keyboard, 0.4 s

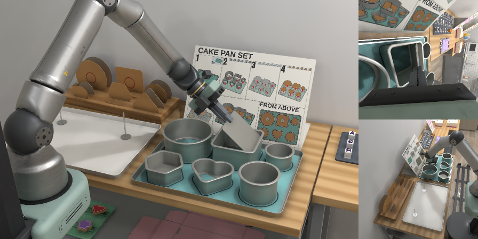R 127 758 1336, 68 67 -30, 61 -75 -27, 1. Base. Camera 1736, -2 49 87, 100 3 0

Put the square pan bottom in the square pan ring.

> d2 f26 s1 x1
